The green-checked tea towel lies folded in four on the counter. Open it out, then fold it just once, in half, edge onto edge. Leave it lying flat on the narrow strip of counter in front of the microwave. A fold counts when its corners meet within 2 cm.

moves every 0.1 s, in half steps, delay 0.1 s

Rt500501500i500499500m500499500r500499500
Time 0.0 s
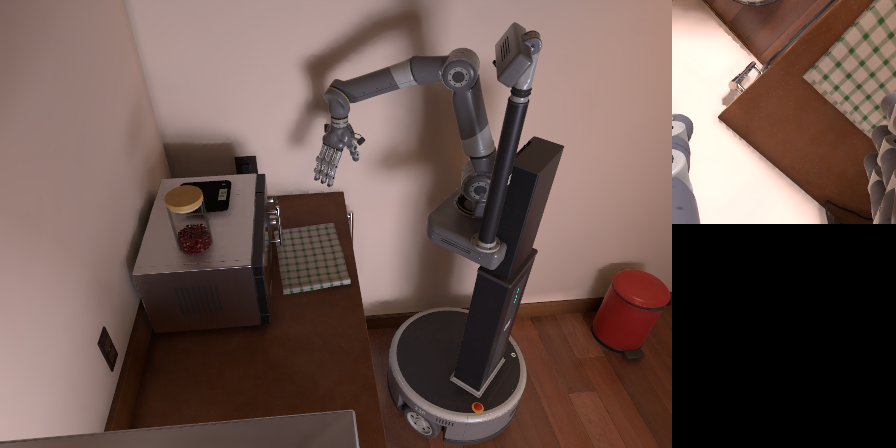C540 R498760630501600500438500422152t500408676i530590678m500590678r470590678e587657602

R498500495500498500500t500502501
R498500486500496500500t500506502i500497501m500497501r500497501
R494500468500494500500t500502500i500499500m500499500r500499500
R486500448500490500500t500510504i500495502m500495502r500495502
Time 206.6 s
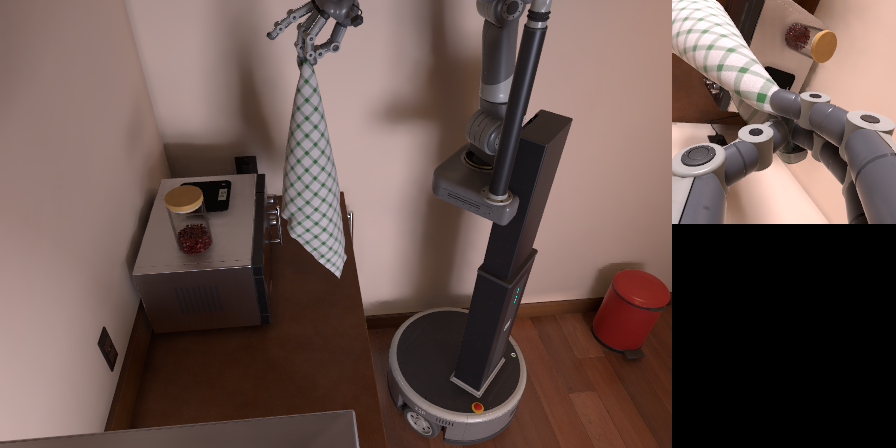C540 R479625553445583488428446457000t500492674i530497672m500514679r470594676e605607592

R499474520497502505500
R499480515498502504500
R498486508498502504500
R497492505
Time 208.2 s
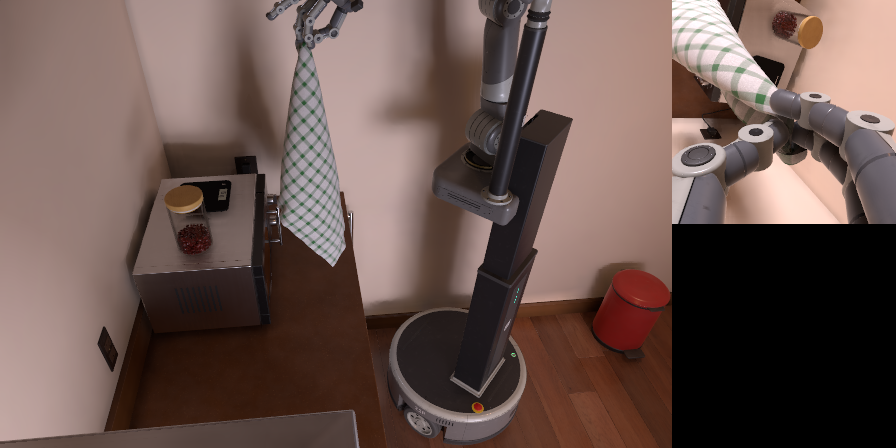C540 R478616559440579488430441460000t500492674i530497672m500514679r470594676e606607593

hold
hold
hold
hold
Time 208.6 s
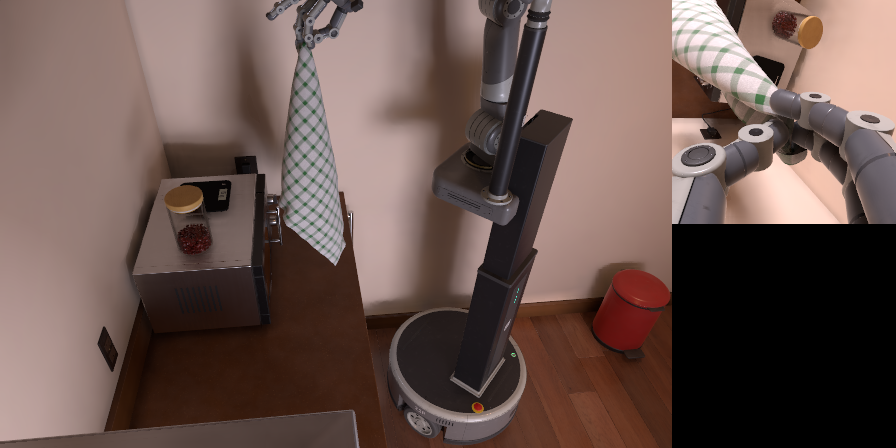C540 R478616559440579488430441460000t500492674i530497672m500514679r470594676e606607593

hold
hold
hold
hold
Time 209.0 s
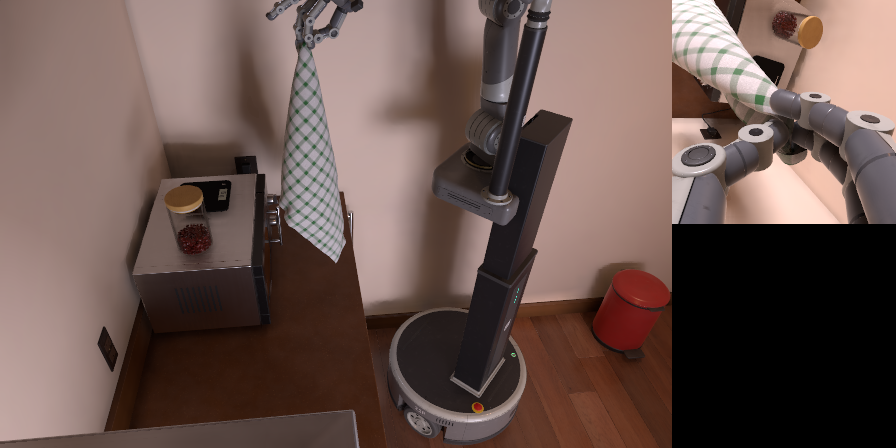C540 R478616559440579488430441460000t500492674i530497672m500514679r470594676e606607593

hold
hold
hold
hold
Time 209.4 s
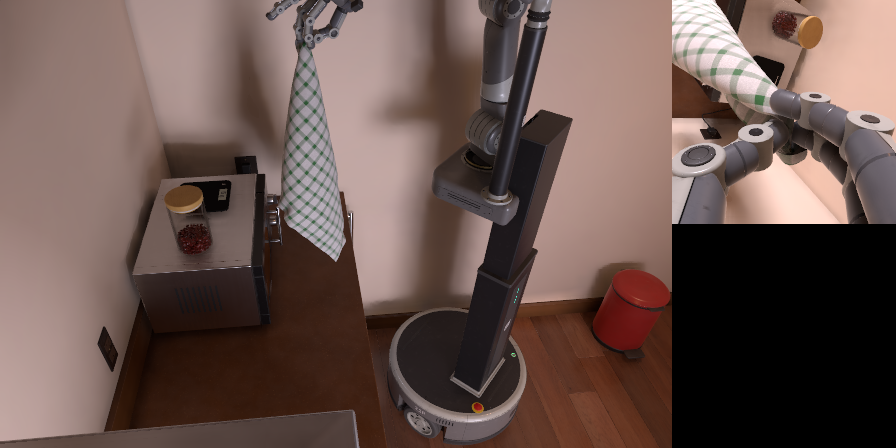C540 R478616559440579488430441460000t500492674i530497672m500514679r470594676e606607593

hold
R502500496502498501500
R504500488502494501500
R506502476502492501500
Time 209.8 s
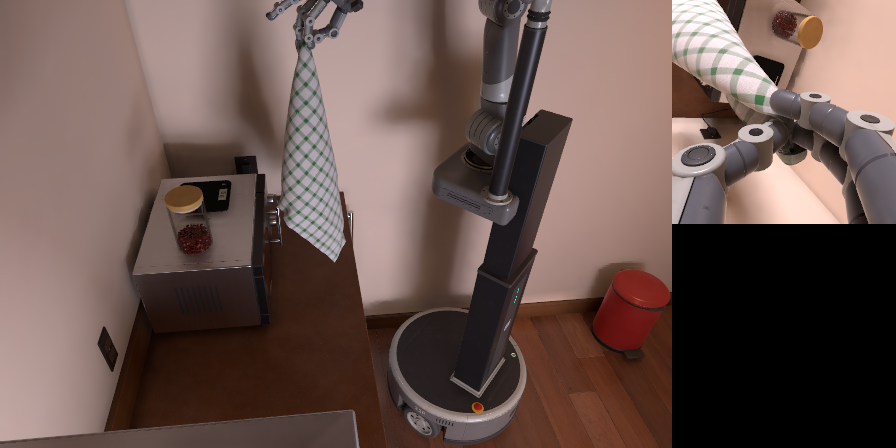C540 R478617559440579488431441459000t500492674i530497672m500514679r470594676e606607593

R508502468502492501500
R509502457504488502500
R511504449505486503500
R512506441504484505500
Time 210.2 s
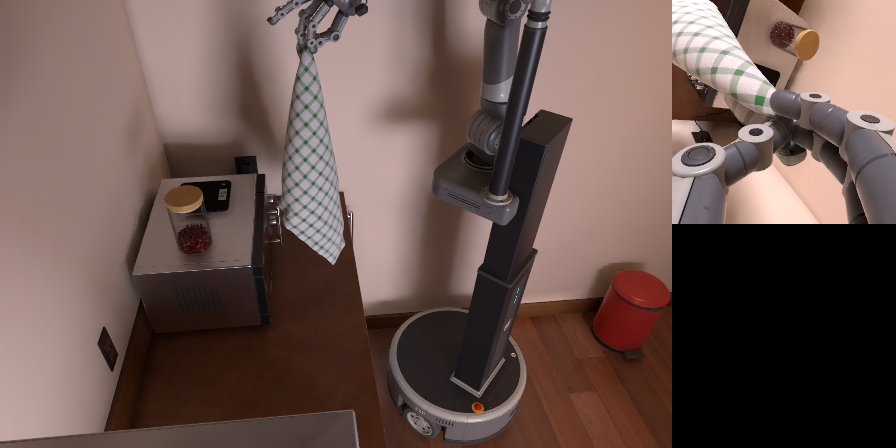C540 R479617552440579485434441453000t500492674i530497672m500514679r470594676e606607592

R513506435504480505500
R515506431506478505500
R513506428506478505500
R514504421506476505500
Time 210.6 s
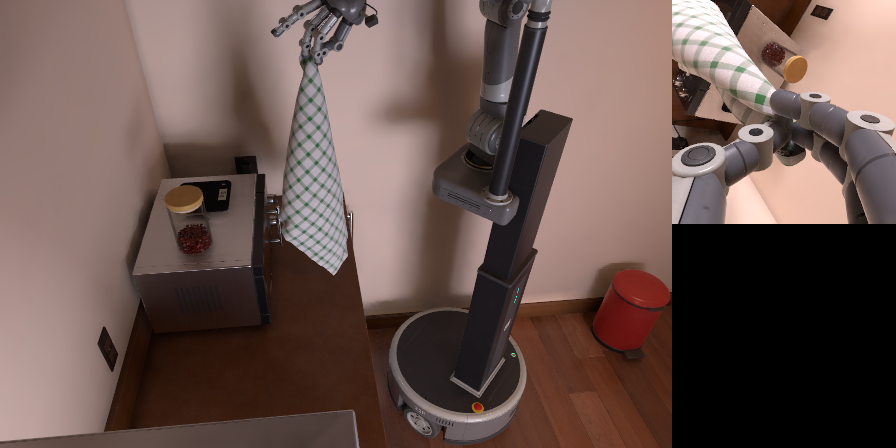C540 R482618539440578481442441443000t500492674i530497672m500514679r470594676e606607591

R514504420508476506500
R514506417507476508500
R514506417507476508500
R514504421507474508500
